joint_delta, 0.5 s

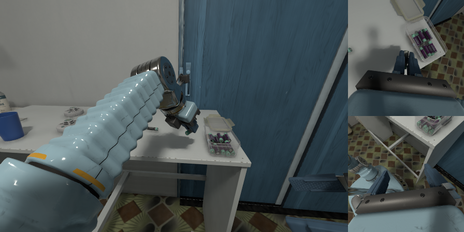R joints -15 -41 -4 111 12 77 131, 255 -214 953, 48 61 -63, 81 -58 4, 94. L joints 78 -31 86 75 30 71 154, 459 -17 1006, 54 -40 -74, -60 -80 0, 13. Torso joints 255. Camera 63 7 1197, 93 8 -36, 9 -100 0

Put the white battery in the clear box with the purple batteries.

R500500500500500500500500 L631451647376589546457487
